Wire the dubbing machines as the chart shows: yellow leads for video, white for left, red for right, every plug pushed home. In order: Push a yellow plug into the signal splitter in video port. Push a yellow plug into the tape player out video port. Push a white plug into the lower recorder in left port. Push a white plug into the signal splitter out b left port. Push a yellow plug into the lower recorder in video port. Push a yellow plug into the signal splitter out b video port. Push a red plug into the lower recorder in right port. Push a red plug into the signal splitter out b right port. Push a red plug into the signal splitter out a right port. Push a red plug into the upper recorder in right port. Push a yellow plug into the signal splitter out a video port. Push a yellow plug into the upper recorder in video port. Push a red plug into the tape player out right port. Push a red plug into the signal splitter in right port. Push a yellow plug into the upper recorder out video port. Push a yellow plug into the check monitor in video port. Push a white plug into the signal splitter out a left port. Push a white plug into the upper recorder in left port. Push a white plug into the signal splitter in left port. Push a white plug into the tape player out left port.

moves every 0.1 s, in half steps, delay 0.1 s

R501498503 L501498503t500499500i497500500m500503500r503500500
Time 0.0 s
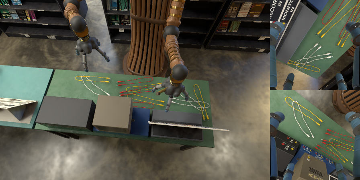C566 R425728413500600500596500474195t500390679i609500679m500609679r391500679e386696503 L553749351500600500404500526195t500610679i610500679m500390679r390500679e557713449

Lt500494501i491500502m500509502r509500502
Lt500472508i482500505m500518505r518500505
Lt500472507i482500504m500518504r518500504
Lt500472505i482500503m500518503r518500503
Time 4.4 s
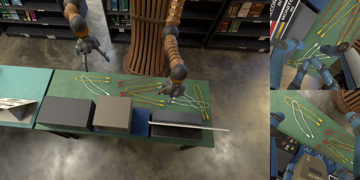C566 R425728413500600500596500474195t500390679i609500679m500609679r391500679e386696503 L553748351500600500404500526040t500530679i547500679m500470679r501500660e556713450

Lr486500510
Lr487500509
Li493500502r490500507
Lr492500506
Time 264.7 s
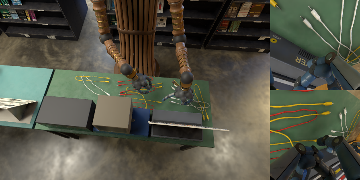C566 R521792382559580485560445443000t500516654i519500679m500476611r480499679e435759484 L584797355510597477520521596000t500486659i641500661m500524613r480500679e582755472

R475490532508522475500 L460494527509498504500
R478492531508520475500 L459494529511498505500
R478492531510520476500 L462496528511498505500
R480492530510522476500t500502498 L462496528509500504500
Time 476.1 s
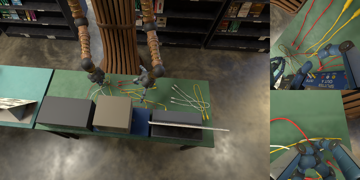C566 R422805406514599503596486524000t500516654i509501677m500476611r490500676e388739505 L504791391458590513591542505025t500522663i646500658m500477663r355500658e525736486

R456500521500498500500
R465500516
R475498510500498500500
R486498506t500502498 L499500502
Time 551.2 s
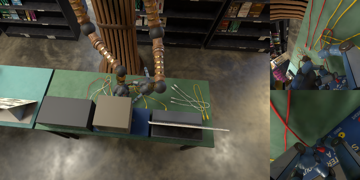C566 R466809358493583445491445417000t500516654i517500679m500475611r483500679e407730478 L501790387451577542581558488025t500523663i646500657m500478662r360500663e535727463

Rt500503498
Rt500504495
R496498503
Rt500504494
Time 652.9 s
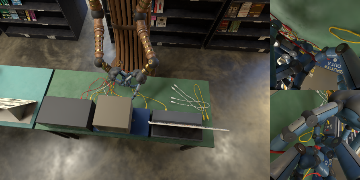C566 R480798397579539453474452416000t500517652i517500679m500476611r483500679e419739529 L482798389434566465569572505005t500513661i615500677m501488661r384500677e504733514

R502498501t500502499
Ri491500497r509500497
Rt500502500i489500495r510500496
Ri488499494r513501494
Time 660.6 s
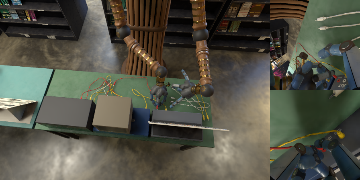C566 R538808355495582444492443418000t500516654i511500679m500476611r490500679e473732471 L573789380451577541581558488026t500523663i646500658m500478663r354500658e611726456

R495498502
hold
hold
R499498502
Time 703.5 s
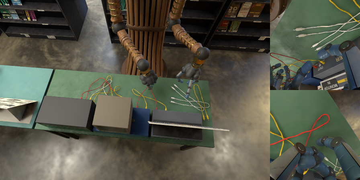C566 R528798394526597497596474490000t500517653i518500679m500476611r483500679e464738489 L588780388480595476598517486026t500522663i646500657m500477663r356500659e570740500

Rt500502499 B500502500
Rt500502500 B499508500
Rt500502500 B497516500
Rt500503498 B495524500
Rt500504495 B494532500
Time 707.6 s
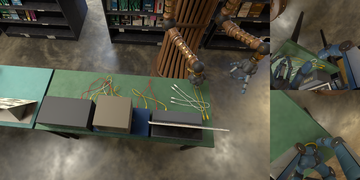C566 R624814403527596502596474489000t500517652i517500679m500476611r484501678e561738496 L686780396480595476598517487026t500522663i646500657m500477663r356500659e668740508

R503504539t500502499r497497503
R502504537497500501500t500502499r495496503
R502508537488500501500t500502500r495494503
R502512537479500503500t500502500r495493503
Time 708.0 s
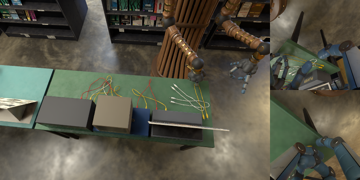C566 R625814409526596500596474490000t500517654i517500679m500475611r483501679e560739503 L686780396480595476598517487026t500522663i646500657m500477663r356500659e668740508

R503514535471500504500t500502498r497492502
R502516532467500504500t500504495r500492500
R501518530466500505500t500504494r506493496
R501518525466500505500t500504495r512494494
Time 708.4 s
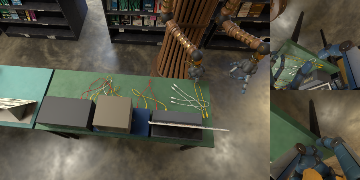C566 R625814414525594479596474496000t500516655i517500679m500476611r476499682e558740520 L686780396480595476598517487026t500522663i646500657m500477663r356500659e668740508

R499516524469500504500t500503496r515495493
R499514524471500504500
R501514525471500504500r513496494
R501512525477500502500r512496494
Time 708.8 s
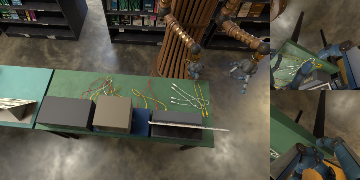C566 R626816417522587456597476502000t500517652i517500679m500476611r478497680e555738535 L686780396480595476598517487026t500522663i646500657m500477663r356500659e668740508

R500508518488500501500t500502499
hold
R499506506t500502499
Rt500502499
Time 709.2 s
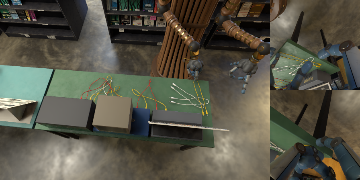C566 R626817419521581446597478505000t500517653i517500679m500476611r480495680e553737541 L686780396480595476598517487026t500522663i646500657m500477663r356500659e668740508

Rt500502500
Rt500502500
hold
Rt500504495
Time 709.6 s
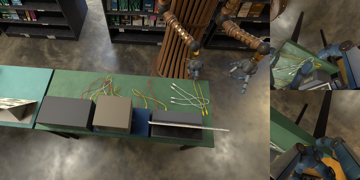C566 R626817419521581446597478505000t500515656i517500679m500476611r480495680e553737541 L686780396480595476598517487026t500522663i646500657m500477663r356500659e668740508

hold
Rt500504494
hold
hold
hold
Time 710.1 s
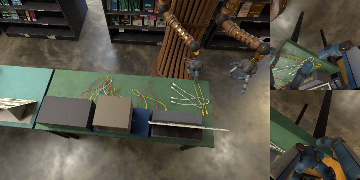C566 R626817419521581446597478505000t500517652i517500679m500476611r480495680e553737541 L686780396480595476598517487026t500522663i646500657m500477663r356500659e668740508

hold
Rt500502499
hold
Rt500502499
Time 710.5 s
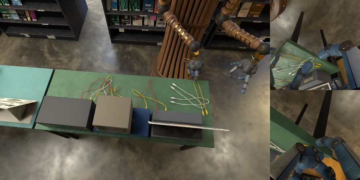C566 R626817419521581446597478505000t500517652i517500679m500476611r480495680e553737541 L686780396480595476598517487026t500522663i646500657m500477663r356500659e668740508

Rt500502499
Rt500502500
R496500503507502499500t500502500
R494490499514500498500t500503498
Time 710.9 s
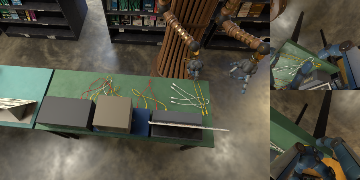C566 R626817419521581446597478505000t500516655i517500679m500476611r480495680e553737541 L686780396480595476598517487026t500522663i646500657m500477663r356500659e668740508

R485486490523500498500t500504495
R473486478530500497500
R475494479526500497500t500504495
R487504489514500498500t500503496
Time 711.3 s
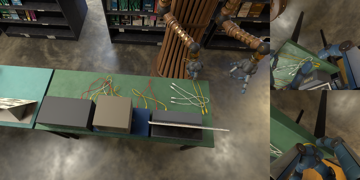C566 R623815417522588459597476501000t500516654i517500679m500476611r490493675e554738535 L686780396480595476598517487026t500522663i646500657m500477663r356500659e668740508

R497508505498500499500
R500510518486500502500
R500510527480500504500
R501512530479500503500t500502498
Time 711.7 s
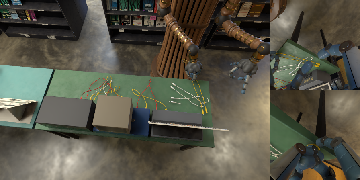C566 R621815416523588459597476501000t500517652i517500679m500476611r489494675e554738535 L686780396480595476598517486026t500522663i646500657m500477663r356500659e668739508

R502510523484500501500t500502499
R501508516493500501500
Rt500502500
hold
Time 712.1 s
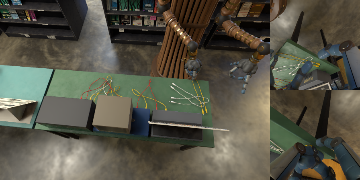C566 R621816419521583449597477504000t500517653i517500679m500476611r482494679e553737542 L686780396480595476598517487026t500522663i646500657m500477663r356500659e668740508

Rt500502500
R499498502511502501500t500503498
R498484495523504503500t500504495
R504478484531504504500
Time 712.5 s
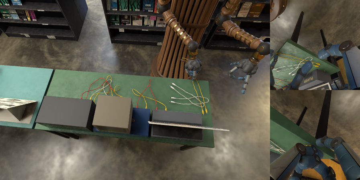C566 R621816419521585451597478503000t500515656i517500679m500476611r483494678e553737541 L686780396480595476598517487026t500522663i646500657m500477663r356500659e668740508

R513476475535502506500t500504494
R517480470538502508500
R523486467538502508500
R523492467536502509500
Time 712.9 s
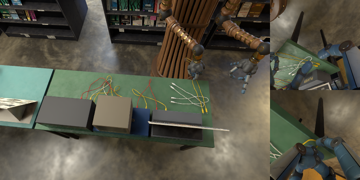C566 R624812416516595473598483496000t500517652i517500679m500476611r490493675e557740523 L686780396480595476598517487026t500522663i646500657m500477663r356500659e668740508

R521498468533502510500t500502498
R517504475529502510500t500502499
R510512485521500508500
R504512500511500505500t500502499
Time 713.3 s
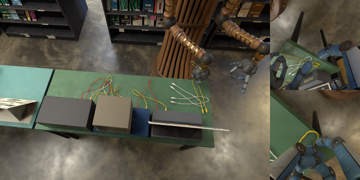C566 R628813409508600496599492490000t500517652i517500679m500476611r490493675e563738498 L686780396480595476598517487026t500522663i646500657m500477663r356500659e668740508

R503502517501500503500t500502499
R503502526493500501500t500502500
R502502528487500500500t500502500
R500502527479500501500t500502498
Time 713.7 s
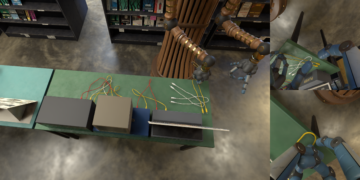C566 R629814412505600498599495490000t500516655i517500679m500476611r490493675e564738497 L686780396480595476598517487026t500522663i646500657m500477663r356500659e668740509

R501502530477500502500t500504495
R502502528479500503500t500504494
R501502525480500504500t500504495
R497494519482500500500
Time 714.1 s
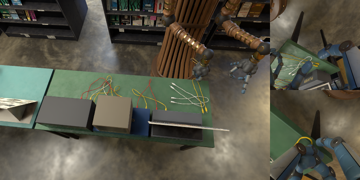C566 R630815417504599483599494491000t500516653i517500679m500476611r490493675e561739510 L686780396480595476598517487026t500522663i646500657m500477663r356500659e668740508

R496480509487498496500
R494480504492498494500
R496490503
Rt500502498
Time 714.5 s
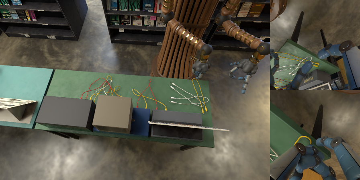C566 R629812419506596474599492493000t500517652i517500679m500476611r490493675e559740518 L686780396480595476598517487026t500522663i646500657m500477663r356500659e668740508

Rt500502499
hold
Rt500502499
Rt500502500
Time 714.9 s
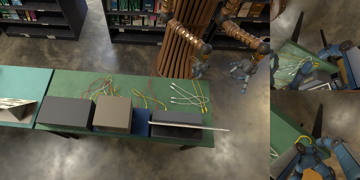C566 R629812419507596474599491493000t500517653i517500679m500476611r490493675e559740518 L686780396480595476598517487026t500522663i646500657m500477663r356500659e668740508

Rt500502500
Rt500502498
Rt500504495
Rt500504494
Rt500504495
Rt500503496
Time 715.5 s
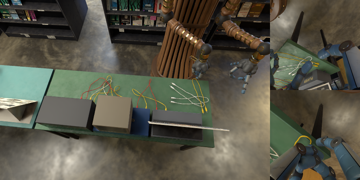C566 R629812419507596474599491493000t500517652i517500679m500476611r490493675e559740518 L686780396480595476598517487026t500522663i646500657m500477663r356500659e668740508

Ri503500500r496505502
Rr494506504
Rr493505504
Rt500502499
Rr498501501
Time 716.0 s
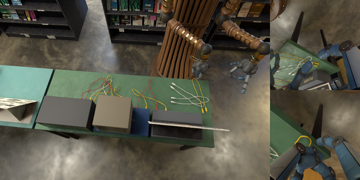C566 R629812419507596474599491493000t500517652i520500679m500476611r484499678e559740518 L686780396480595476598517487026t500522663i646500657m500477663r356500659e668740508

Rt500502499
Rt500502499
Rt500502500
Rt500502500
hold
Rt500504495
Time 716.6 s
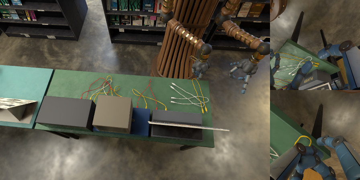C566 R629812419507596474599491493000t500515656i520500679m500476611r483500679e559740518 L686780396480595476598517487026t500522663i646500657m500477663r356500659e668740508

hold
Rt500504494
R496500503496500500500
R491500504486500502500
R487502507479500503500
R487504509474500503500
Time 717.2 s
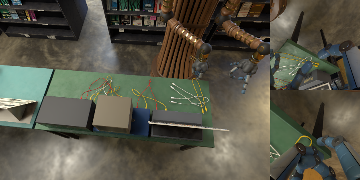C566 R628812419506595469599492493000t500517652i520500679m500476611r483500679e558740521 L686780396480595476598517487026t500522663i646500657m500477663r356500659e668740508

R485504508470500503500t500502498
R485506508468500502500t500502499
R486508506468500502500
R486510506467500504500t500502500
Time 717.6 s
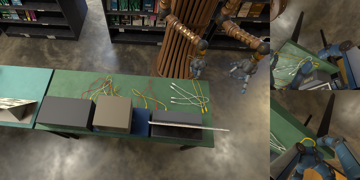C566 R626813419504587451600492495000t500517652i520500679m500476611r483500679e555739533 L686780396480595476598517487026t500522663i646500657m500477663r356500659e668740508

R488514505471500504500t500502500
R494516504477500502500t500502500
R496514500483500503500t500503498
R498512499488500501500t500504495
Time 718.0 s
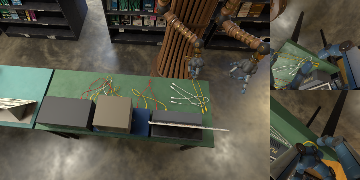C566 R623815419503575434600493497000t500515656i520500679m500476611r483500679e552737540 L686780396480595476598517487026t500522663i646500657m500477663r356500659e668740508

R500508500
R499504502t500504494
hold
hold
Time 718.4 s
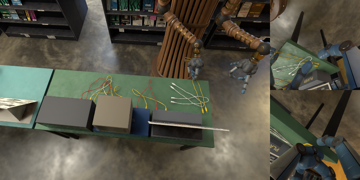C566 R623817419503572430600493497000t500517653i520500679m500476611r483500679e552737540 L686780396480595476598517487026t500522663i646500657m500477663r356500659e668740508

hold
Rt500502498
Rt500502499
hold
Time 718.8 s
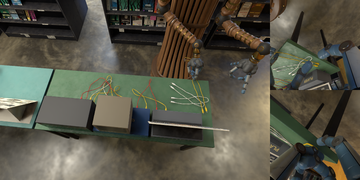C566 R623817419503572430600493497000t500517652i520500679m500476611r483500679e552737540 L686780396480595476598517487026t500522663i646500657m500477663r356500659e668740508

Rt500502499i497500500r502500500
Rt500502499i490500497r513500494
Rt500502500i489500496
Rt500502500i488500495r513500493
Rt500502498i488500495r513501492
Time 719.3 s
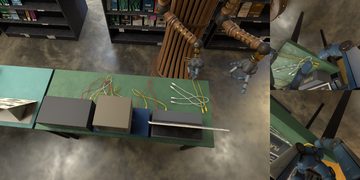C566 R623817418503572430600493497000t500516655i512500676m500476611r491500676e552737540 L686780396480595476598517487026t500522663i646500657m500477663r356500659e668740508

Rt500504495i488500494r514501491
Rt500504494i488500494r514501491
Rt500504495
Rt500503496
hold
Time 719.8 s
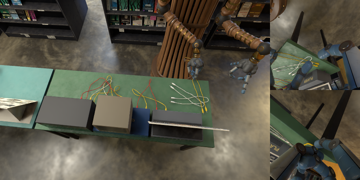C566 R623817419503572430600493497000t500517653i511500677m500476611r490500676e552737540 L686780396480595476598517487026t500522663i646500657m500477663r356500659e668740508

hold
R499494502
R499486502t500502499
R498476499503500499500
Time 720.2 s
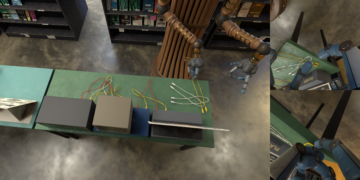C566 R623816419503572430600493497000t500517652i511500677m500476611r490500676e552737540 L686780396480595476598517487026t500522663i646500657m500477663r356500659e668740508

R499468493507500499500t500502499
R499458484512500499500t500502499
R497454479512500499500t500502500
R498470486507500499500t500502500
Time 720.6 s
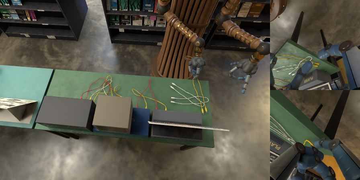C566 R623809416503576435600493497000t500516654i511500677m500475611r490500676e553738539 L686780396480595476598517487026t500522663i646500657m500477663r356500659e668740508

R498488495
Rt500504495
hold
Rt500504494
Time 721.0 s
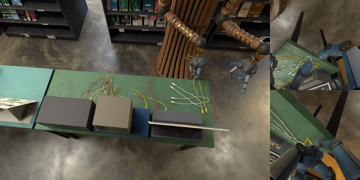C566 R623806415503577437600493496000t500516655i511500677m500476611r490500676e553738538 L686780396480595476598517487026t500522663i646500657m500477663r356500659e668740508

R499496502
R501480498
R503462495503500499500
R500450491504500500500
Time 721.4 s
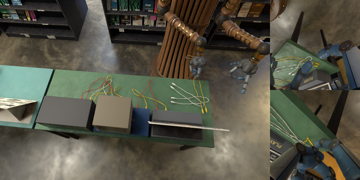C566 R623804414503577437600493497000t500517652i511500677m500476611r490500676e553738538 L686780396480595476598517487026t500522663i646500657m500477663r356500659e668740508

R500444487504500500500t500502499
R502442483504502500500
R504444479504502500500t500502499
R505444476504500500500t500502499
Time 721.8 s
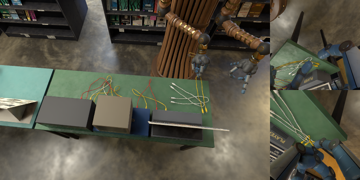C566 R624792411503579439600493496000t500517653i511500677m500476611r490500676e554738534 L686780396480595476598517487026t500522663i646500657m500477663r356500659e668740508

R505444476504500500500t500502500
R505446471503500499500t500502500
R503450468503500499500t500503498
R503454463504500500500t500504495
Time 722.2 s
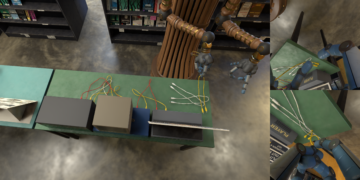C566 R625780405503581441600493496000t500515656i511500677m500476611r490500676e557739526 L686780396480595476598517487026t500522663i646500657m500477663r356500659e668740508

R504456462504500500500
R505456462t500504495
R506456461503500499500t500503496
R504456460503500499500
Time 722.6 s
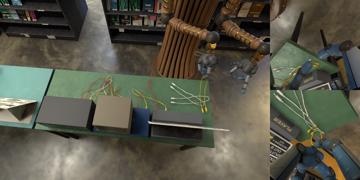C566 R627770396504583444600493496000t500517653i511500677m500476611r490500676e560740515 L686780396480595476598517487026t500522663i646500657m500477663r356500659e668740508

R502458456503500499500
R503462454503500499500
R502464452t500502498
R500466451t500502499
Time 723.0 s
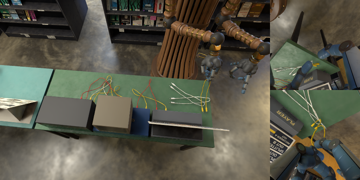C566 R628762386504584445600492495000t500517652i511500677m500476611r490500676e563739502 L686780396480595476598517487026t500522663i646500657m500477663r356500659e668740508

R500464451
R501462453503500499500t500502500
R501458458
R500452464498500499500t500502500
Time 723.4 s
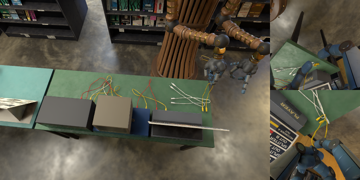C566 R628754375504584446600492495000t500516654i511500677m500476611r490500676e566736490 L686780396480595476598517487026t500522663i646500657m500477663r356500659e668740508

R499450470496500500500t500502498
R498450477t500504495
R498454481497500501500
R498462486496500500500t500504495
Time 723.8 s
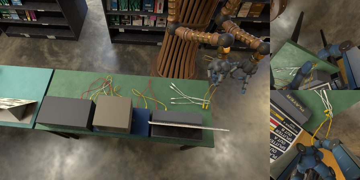C566 R628744368504583445600492495000t500516654i511500677m500476611r490500676e568733480 L686780396480595476598517487026t500522663i646500657m500477663r356500659e668740509

R497472492t500503496
R497484496
R497492501
hold
